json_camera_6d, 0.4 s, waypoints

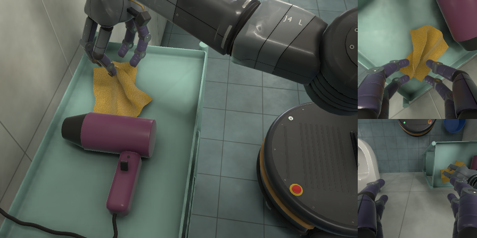R -84 -437 638, 1 59 81, -15 80 -58, 151, tips 22 -87 176, 22 87 176, -22 87 176, -22 -87 176. L -137 -132 700, -12 68 73, -71 45 -53, 38, tips 22 28 176, 22 -28 176, -22 -28 176, -22 28 176. Camera 1356, -1 -59 -81
{"right": {"position": [-0.084, -0.437, 0.638], "rotation": [0.989, 0.114, -0.093, -0.147, 0.798, -0.584], "gripper": 0.151, "thumb": [0.022, -0.087, 0.176], "index": [0.022, 0.087, 0.176], "middle": [-0.022, 0.087, 0.176], "ring": [-0.022, -0.087, 0.176]}, "left": {"position": [-0.137, -0.132, 0.700], "rotation": [0.689, 0.582, -0.432, -0.715, 0.451, -0.535], "gripper": 0.038, "thumb": [0.022, 0.028, 0.176], "index": [0.022, -0.028, 0.176], "middle": [-0.022, -0.028, 0.176], "ring": [-0.022, 0.028, 0.176]}}

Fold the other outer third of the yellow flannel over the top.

{"right": {"position": [-0.084, -0.437, 0.637], "rotation": [0.989, 0.114, -0.092, -0.147, 0.798, -0.584], "gripper": 0.151, "thumb": [0.022, -0.087, 0.176], "index": [0.022, 0.087, 0.176], "middle": [-0.022, 0.087, 0.176], "ring": [-0.022, -0.087, 0.176]}, "left": {"position": [-0.135, -0.128, 0.705], "rotation": [0.591, 0.648, -0.481, -0.793, 0.356, -0.495], "gripper": 0.038, "thumb": [0.022, 0.029, 0.176], "index": [0.022, -0.028, 0.176], "middle": [-0.022, -0.028, 0.176], "ring": [-0.022, 0.028, 0.176]}}
